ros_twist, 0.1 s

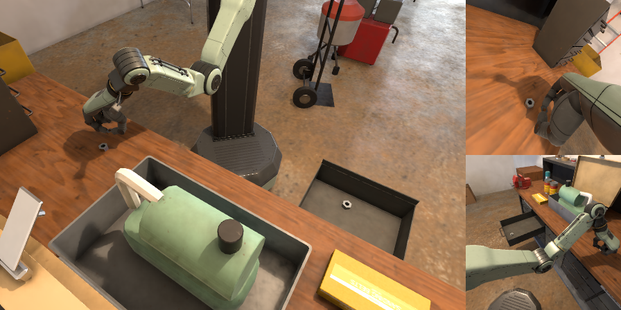R 470 -528 326, 0 1 -100, -41 -91 -1, 5, tips 22 38 128, 24 71 130, 8 54 76, -14 52 68. Camera 1140 -312 920, -64 16 -75, 22 98 3

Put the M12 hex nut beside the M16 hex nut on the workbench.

twist: {linear: {x: -0.008, y: -0.016, z: -0.076}, angular: {x: 0.00, y: 0.00, z: 0.00}}
gripper: {position: 0.000}
thumb: {thumb_x: 0.000, thumb_y: 0.000, thumb_z: 0.000}
index: {index_x: 0.000, index_y: 0.000, index_z: 0.000}
middle: {middle_x: 0.000, middle_y: 0.000, middle_z: 0.000}
ring: {ring_x: 0.000, ring_y: 0.000, ring_z: 0.000}
